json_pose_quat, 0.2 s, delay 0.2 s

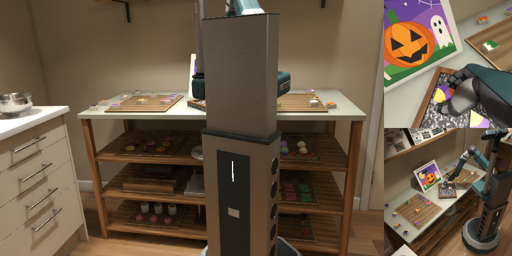R 430 401 70, -10 74 -67, 81 -33 -49, 39, tips 15 19 125, 21 73 126, 4 74 125. Base. Camera -1020 -471 402, 76 57 -31, 58 -81 -6
{"arm": {"position": [0.430, 0.401, 0.070], "rotation": [0.381, -0.804, -0.433, -0.143], "gripper": 0.039, "thumb": [0.015, 0.019, 0.125], "index": [0.021, 0.073, 0.126], "middle": [0.004, 0.074, 0.125]}, "base": [0.000, 0.000, 0.000]}

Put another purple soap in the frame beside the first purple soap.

{"arm": {"position": [0.429, 0.401, 0.057], "gripper": 0.025, "thumb": [0.015, 0.021, 0.125], "index": [0.021, 0.072, 0.125], "middle": [0.004, 0.073, 0.125]}}
